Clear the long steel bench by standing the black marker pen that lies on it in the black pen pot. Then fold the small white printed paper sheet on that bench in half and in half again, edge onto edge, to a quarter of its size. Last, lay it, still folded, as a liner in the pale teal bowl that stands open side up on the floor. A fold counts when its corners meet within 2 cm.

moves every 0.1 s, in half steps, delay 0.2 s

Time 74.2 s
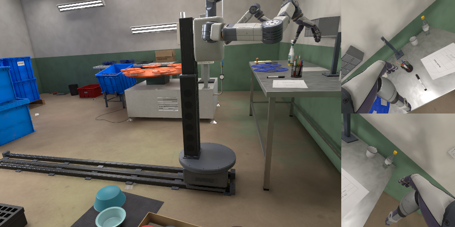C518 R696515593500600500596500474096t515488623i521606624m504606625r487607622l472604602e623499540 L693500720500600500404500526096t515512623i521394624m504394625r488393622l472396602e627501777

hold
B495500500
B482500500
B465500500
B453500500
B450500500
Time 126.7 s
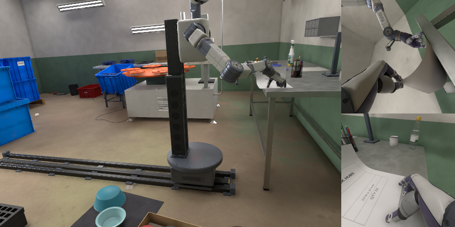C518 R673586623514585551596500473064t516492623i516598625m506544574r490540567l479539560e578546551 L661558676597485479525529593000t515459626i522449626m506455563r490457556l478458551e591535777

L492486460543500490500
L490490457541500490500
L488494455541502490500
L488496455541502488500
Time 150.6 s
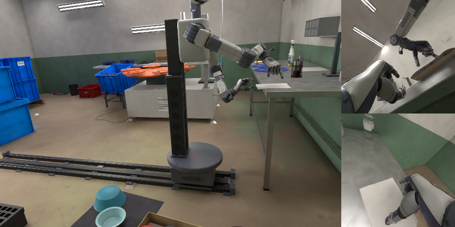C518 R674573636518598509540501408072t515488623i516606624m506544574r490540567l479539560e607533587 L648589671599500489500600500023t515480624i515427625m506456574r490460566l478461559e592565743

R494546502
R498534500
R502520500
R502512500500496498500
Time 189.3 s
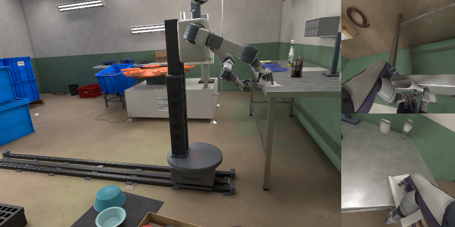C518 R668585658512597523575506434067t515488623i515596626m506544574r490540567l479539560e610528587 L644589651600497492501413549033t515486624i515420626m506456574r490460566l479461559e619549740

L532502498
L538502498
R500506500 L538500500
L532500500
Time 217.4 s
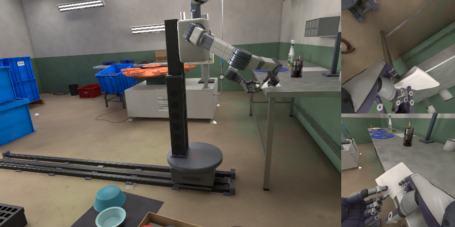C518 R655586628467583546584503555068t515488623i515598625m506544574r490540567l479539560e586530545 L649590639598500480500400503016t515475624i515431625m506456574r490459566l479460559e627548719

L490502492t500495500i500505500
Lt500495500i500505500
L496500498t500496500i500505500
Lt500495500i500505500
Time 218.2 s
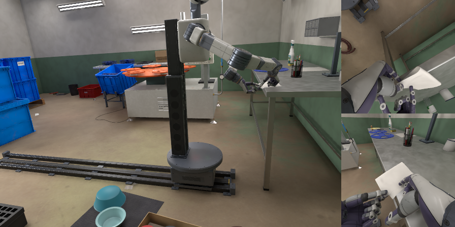C518 R655586628467583546584503555068t515488623i515598625m506544574r490540567l479539560e586530545 L648590637598500480500400503000t515462625i516443626m506456574r490459566l479460559e627549718

Lt500494500i501506500
Lt500494499i501507498
Li501505499
Lt500492497i501510497m500500499r500500499
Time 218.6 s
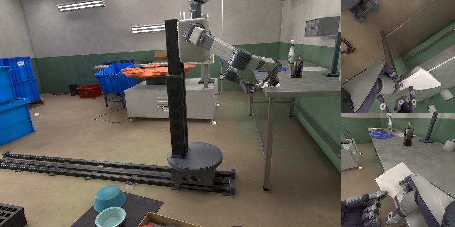C518 R655586628467583546584503555068t515488623i515598625m506544574r490540567l479539560e586530545 L648590637598500480500400503000t515459626i516445626m506456574r490459566l479460559e627549718

Lt501487495i502515495m500500497r500500497l500500497
Lt502484494i503517494
Lm500500497r500500497
Lm500500497r500500497l501500498
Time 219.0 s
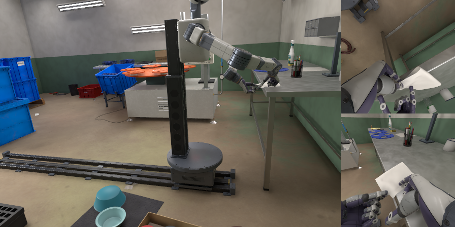C518 R655586628467583546584503555068t515488623i515598625m506544574r490540567l479539560e586530545 L648590637598500480500400503000t515460626i516446626m506456572r490459564l479460558e627549718

Li501516494m500500497l501499498
Lm500500497r500500497l501499498
Lm500500497r500500497l500500498
Lm500500497l500500498
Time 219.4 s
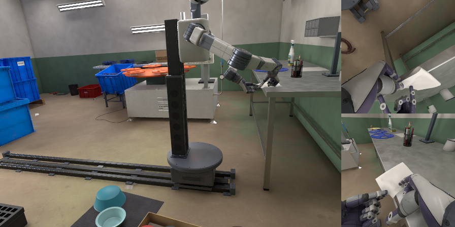C518 R655586628467583546584503555068t515488623i515598625m506544574r490540567l479539560e586530545 L648590637598500480500400503000t515461626i516447626m506456569r490460561l479460555e627549718

L502498500m500500497r500499497l500500498
L502494500m500500497l500499498
L502488498m500499498
L502482498m500499498r499499499
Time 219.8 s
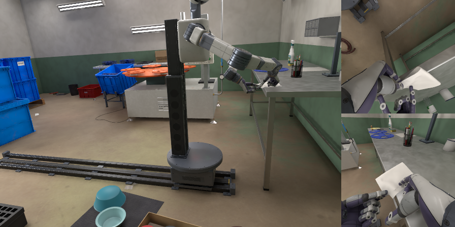C518 R655586628467583546584503555068t515488623i515598625m506544574r490540567l479539560e586530545 L648589637598500480500400503000t515461626i516448626m506456565r491459557l479460552e627549718

L502482498l500499499
L504486500r499498499
hold
L502496500
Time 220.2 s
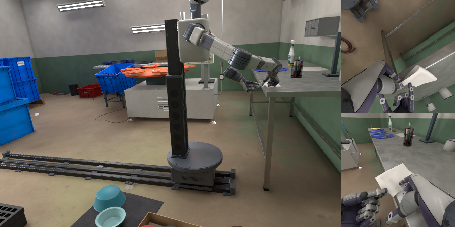C518 R655586628467583546584503555068t515488623i515598625m506544574r490540567l479539560e586530545 L648586637598500480500400503000t515461626i516448626m506455563r490458556l478458551e627548718

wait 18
Ri499493501
hold
hold
hold
hold
hold
hold
hold
hold
hold
hold
hold
hold
hold
Ri498494501
hold
hold
R496506500
R496498500
R496488498
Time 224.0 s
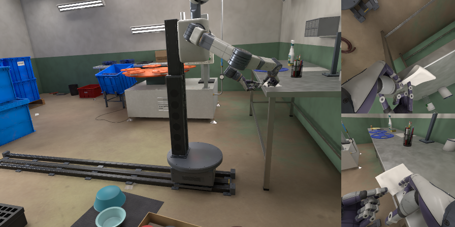C518 R655586628467583546584503555068t515488623i515598626m506544574r490540567l479539560e586530545 L648585637598500480500400503000t515461626i516448626m506455563r490457556l478458551e628548718

R492480494
R489478487
R483488481i501509499
R481502479i502513498e485492483
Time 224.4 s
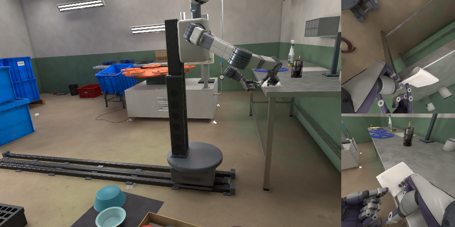C518 R654584627466583545584505555065t515488623i514592626m506544574r490540567l479539560e586528544 L648586637598500480500400503000t515461626i516448626m506455563r490457556l478458551e628548718

R487514485
R494520494i501506498
R498522498
R500518500
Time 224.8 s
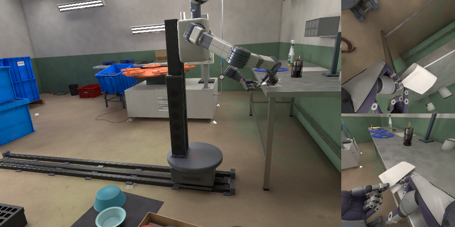C518 R651584624466583545584505555071t515488623i516604624m506544574r490540567l479539560e583527540 L648585637598500480500400503000t515461626i516448626m506455563r490457556l478458551e628547718

hold
R500506500i499500500
hold
hold
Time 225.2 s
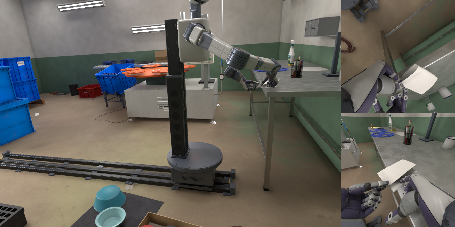C518 R651586624466583545584504555072t515488623i516606623m506544574r490540567l479539560e582529541 L648585637598500480500400503000t515461626i516448626m506455563r490457556l478458551e628547718

Ri498499500
hold
L502500498
R498506500i498499500 L504500496500498500500
L506500490500494500500
L507500486500490502500
Ri498499500 L509500484500490502500
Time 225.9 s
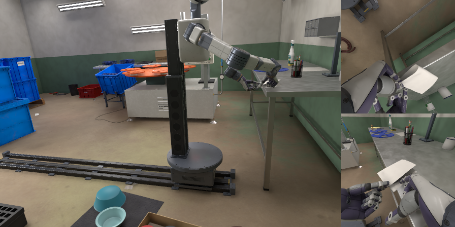C518 R651586624467583545584504555072t515488623i516606623m506544574r490540567l479539560e582529541 L648585637598500481500400503000t515461626i516448626m506455563r490457556l478458551e628547718

R500508500i497498500 L509500484500490500500
Ri497497500 L509502484500488500500
Ri497496501 L509502482500488500500
Ri497495501 L509502484500490500500
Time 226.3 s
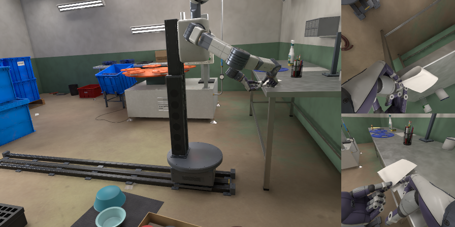C518 R651586624467583546584503555072t515488623i516606623m506544574r490540567l479539560e582529541 L650585634599500488500400503000t515461626i516448626m506455563r490457556l478458551e627549713

Ri498494502 L509500488500492500500
Ri498492502 L506500490
Ri498491502
Ri498491502
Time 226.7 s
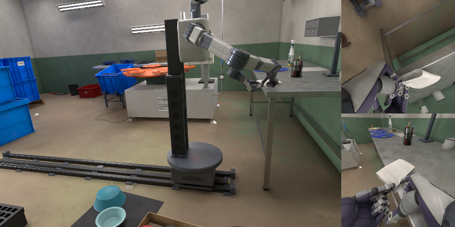C518 R651586624467583546584503555072t515488623i515605624m506544574r490540567l479539560e582529541 L651585632600500495500400503000t515461626i517448626m506455563r490457556l478458551e626550708

Ri498491502 L500500500
Ri498490502
Ri498490502
Ri498489502
hold
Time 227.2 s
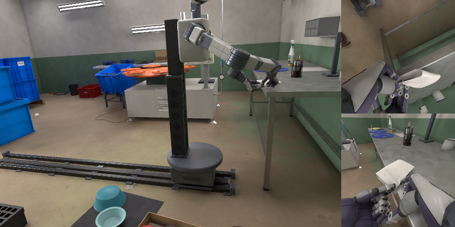C518 R651586624467583546584503555070t515488623i515602624m506544574r490540567l479539560e582529541 L652585631600500495500400503000t515461626i517448626m506455563r490457556l478458551e626550707

hold
R494510498
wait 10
R496510500
R498510500 L504502498500498500500
R500510500 L506502496
R502510500 L506502496500496500500
R504510500i499492502 L506502496
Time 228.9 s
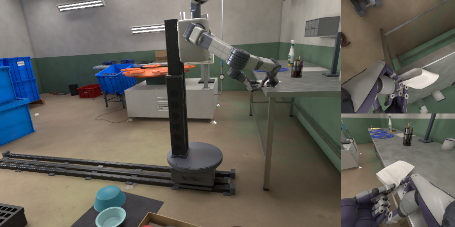C518 R651586624468583546584503554069t515488623i515600625m506544574r490540567l479539560e582529541 L652585632600500495500400503000t515461626i517448626m506455563r490457556l478458551e626550707

R504510500 L506502496500496500500
R504510498 L506502496
Ri498496500 L506502498
Ri498497500
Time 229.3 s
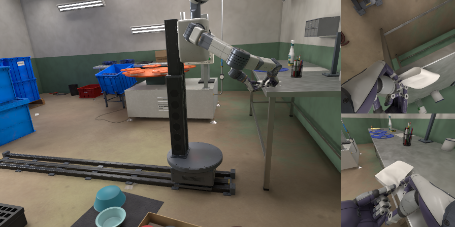C518 R653586624467583546584503555067t515488623i516596626m506544574r490540567l479539560e583529542 L653586631600500498500400503000t515461626i517448626m506455563r490457556l478458551e626550706

Ri497499499 Lt501486495i502511496
Lt501488496i502509497
Ri497500500 L502500498m500500501r500500501l500501501
Lt500486496i501510496
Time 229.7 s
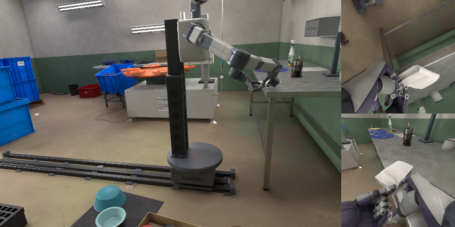C518 R653586624467583546584503555067t515488623i516595626m506544574r490540567l479539560e583529542 L653586631600500498500400503000t515461626i517448626m506455563r490457556l478458551e626550705

Ri496499500 Lt500485496
R500510500
Ri496500499
Ri496501499
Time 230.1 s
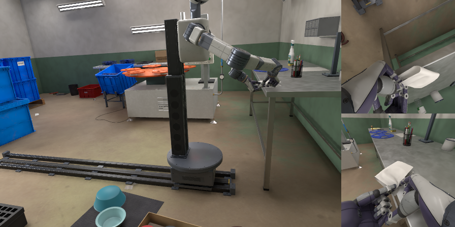C518 R653586624467583546584503555067t515488623i516595627m506544574r490540567l479539560e583529542 L653585631600500498500400503000t515462626i517449625m506455564r490457557l478459551e626550705

Lt501487496i502509497m500500501r500501501
Ri496502499 Ll501500501
Lm500501502
Li501509497r500500501l501500501
hold
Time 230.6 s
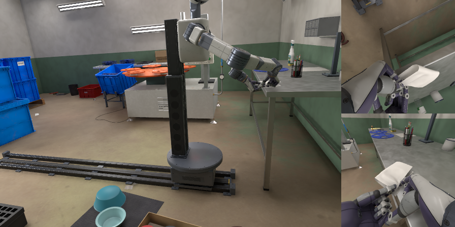C518 R653586624467583546583503555067t515487623i515595626m506544574r490540567l479539560e584529542 L653585631600500498500400503000t516462626i518448626m506456565r490458558l478459552e626550705

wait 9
R500508498
hold
R500506498i497501499
R500506498498500504500
Ri498500500
hold
Ri498499500
Li501510497
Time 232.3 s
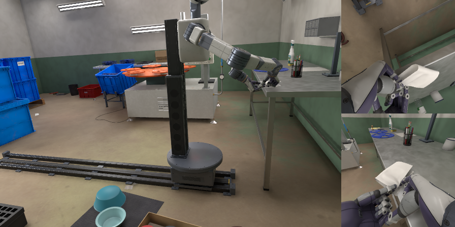C518 R653586624466582545583504555068t515488623i515597626m506544574r490540567l479539560e584529542 L653586631600500498500400503000t515461626i517448626m506456566r490458558l479459553e626550705

Ri499499500 Lt500486496
Lm500499499r500500499
Ri499498501 Lt501486496i502511496
Li502512496l500500499
Lm500500499
L502502500t501486496r500499499
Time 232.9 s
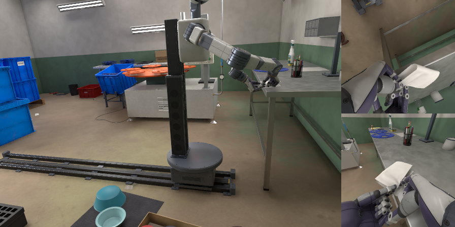C518 R653586624466582545583504555068t515488623i515596626m506544574r490540567l479539560e584529542 L653586631600500498500400503000t515460626i516447626m506455565r490458558l479459553e626550705

Ri499500500 Li502513496m500500499l500499499
Ri499501499 Lr500499499
Lt501485495m500500499
R500506500i499502499 Li502514495
Ri499502499 Lr500500499
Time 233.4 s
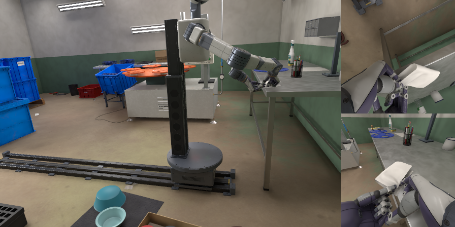C518 R653586624466582545583504555067t515488623i515596626m506544574r490540567l479539560e584529542 L653586631600500498500400503000t515460626i516447626m506455564r490457557l478458551e626550705

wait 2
Ri499501500 Lt501484495
Ri499500500 Li502515495
Ri499499500
Ri499499500 L500502498
Ri499498500 L500502494t502483494i503515494
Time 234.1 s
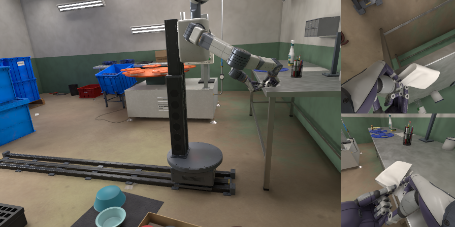C518 R653586624466582545583504555068t515488623i516597625m506544574r490540567l479539560e584529542 L653586631600500498500400503000t515460626i516447626m506455563r490457556l478458551e626550705

Ri499498501 L500504494
Lt502482494
Ri499497501 L502504500t501485495i502515495
L502504500t500486496i501513496
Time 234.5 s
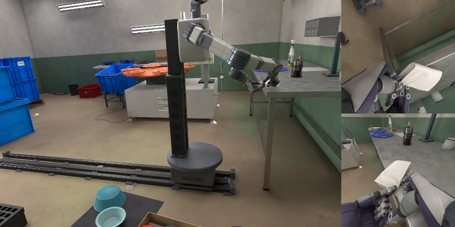C518 R653586624466582545583504555068t515487623i516597626m506544574r490540567l479539560e584529542 L653586630600500498500400503000t516460626i518447626m506455563r490457556l478458551e626550705

L502506500t500485495i501515494
Ri499498500 Lt500483494i501515494
Ri499499500 L500504500
R500500500500500500500 L500500500t501480494i502516494
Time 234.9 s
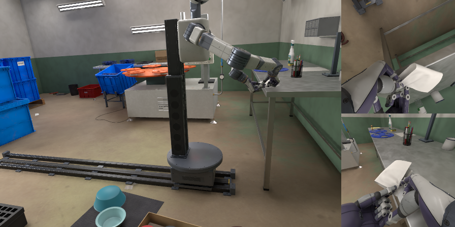C518 R653586624466582545583504555068t515487623i516596626m506544574r490540567l479539560e584529542 L653587630600500498500400503000t515461626i517448626m506455563r490457556l478458551e625550705

Ri499499500
hold
hold
Ri500501500
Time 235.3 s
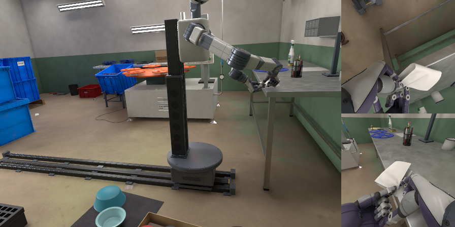C518 R653586624467583546584503555067t515488623i515596626m506544574r490540567l479539560e584529542 L653586630600500498500400503000t515460626i517448626m506455563r490457556l478458551e625550705

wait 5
Ri501501500
hold
hold
Ri501501499
hold
hold
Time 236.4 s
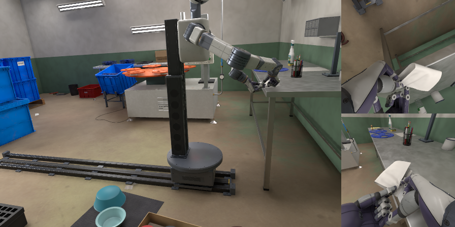C518 R653586624466583545584504555068t515488623i515598626m506544574r490540567l479539560e584529542 L653586630600500498500400503000t515460626i517448626m506455563r490457556l478458551e625550705

hold
Ri500499501
Ri500498501
Ri500497501
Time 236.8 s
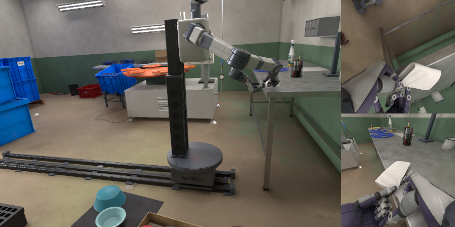C518 R653586624466582545584504555069t515488623i516599625m506544574r490540567l479539560e584529542 L653586630600500498500400503000t515460626i517448626m506455563r490457556l478458551e625550705

Ri500497501
hold
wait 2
Ri500499500
Ri500500499
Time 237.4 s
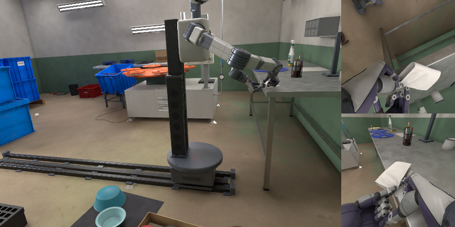C518 R653586624466582545584504555068t515488623i516597626m506544574r490540567l479539560e584529542 L653586630600500498500400503000t515460626i517448626m506455563r490457556l478458551e625550705

hold
Ri500501500
hold
Ri500499500
hold
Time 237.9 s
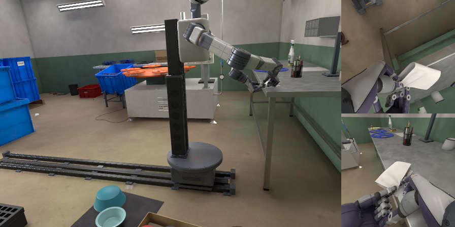C518 R653586624466582545583504555068t515488623i515598626m506544574r490540567l479539560e584529542 L653586630600500498500400503000t515460626i517448626m506455563r490457556l478458551e625550705

Ri500499500
hold
Ri500499501
hold
Ri500498500
Ri500499500
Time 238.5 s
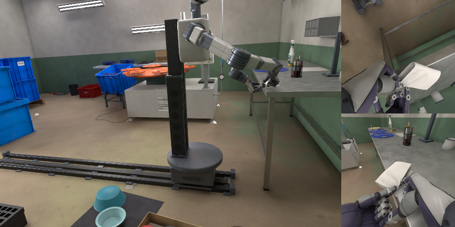C518 R653586624466582545583504555068t515488623i515597626m506544574r490540567l479539560e584529542 L653586630600500498500400503000t515460626i517448626m506455563r490457556l478458551e625550705

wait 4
R502498496i501500500
R504494492 L502502498
R509488480
R513480473i500506499 L500504498
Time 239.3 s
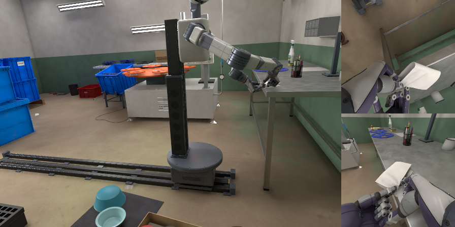C518 R653586624466582545583504555067t515488623i516596626m506544574r490540567l479539560e584529542 L653586630600500498500400503000t515460626i517448626m506455563r490457556l478458551e625550705

R515468473i499509498 Lt502480493
R515454479i499508498
R511440489
R508434494
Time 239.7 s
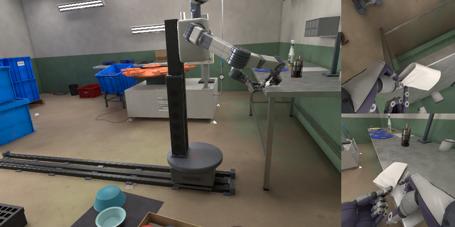C518 R655582620466582545584504555070t515488623i516602625m506544574r490540567l479539560e583527541 L653587630600500498500400503000t515461626i517449626m506455563r490457556l478458551e625550705

R506442500 L502502500504504500500i503516493
R506458500e508474494 L502502502508510500500
R504478500 L502502502512518499500
L502504504516524499500i503517493
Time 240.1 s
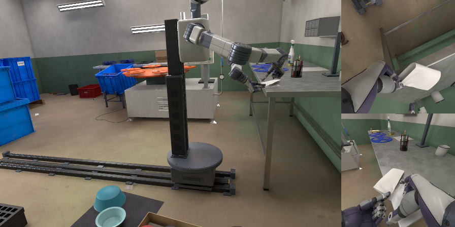C518 R657570618467583545584504555072t515488623i515605624m506544574r490540567l479539560e584522539 L653587630600500498500400502000t515461626i517449626m506455563r490457556l478458551e625550705

L502504504518526499500
L502504504520526497500
L504502504520526495500
L504502504518528495500t500479493
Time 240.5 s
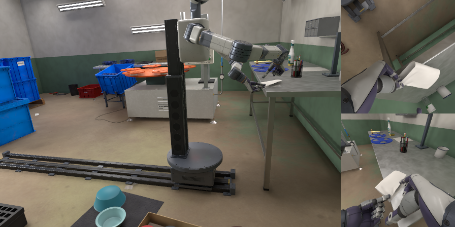C518 R657567618466583545583504555072t515488623i515605624m506544574r490540567l479539560e585520538 L653587630599500484498400493000t516461626i519448626m506455563r490457556l478458551e628548708

R502500500 L504502504518528495500
L504502504518528495500
L504502502518526493500
L504504502516526493500
